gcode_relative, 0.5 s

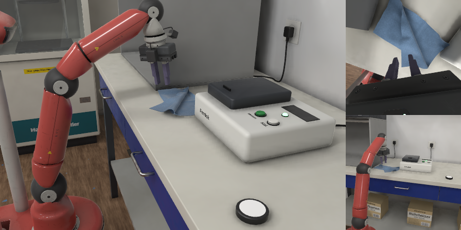R 460 -36 981, 14 -1 -99, 66 -74 11, 27. Camera 134 -1031 1315, 31 86 -40, 94 -34 0

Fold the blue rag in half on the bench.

G91 G1 X-27.6 Y-15.7 Z-7.3 A1.2 B2.7 C-12.2 S27.0
